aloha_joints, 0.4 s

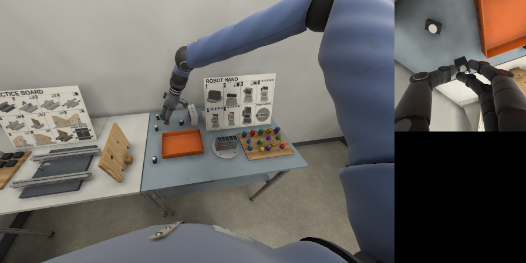R joints 110 8 -116 101 -40 20 19, 681 237 81, -10 37 -92, -97 15 17, 8, tips 0 -18 175, 15 25 178, -15 1 174. Torso joints 579. Base. Camera 135 6 612, 65 6 -75, 9 -100 0
[1.925, 0.141, -2.031, 1.755, -0.702, 0.341, 0.336, 0.05, 0.000, -0.018, 0.175, 0.015, 0.025, 0.178, -0.015, 0.001, 0.174, 0.579, 0.000, 0.000, 0.000]

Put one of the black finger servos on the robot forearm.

[1.968, 0.247, -2.052, 1.864, -0.704, 0.358, 0.319, 0.00, 0.000, -0.008, 0.171, 0.015, 0.010, 0.173, -0.015, 0.001, 0.174, 0.578, 0.000, 0.000, 0.000]
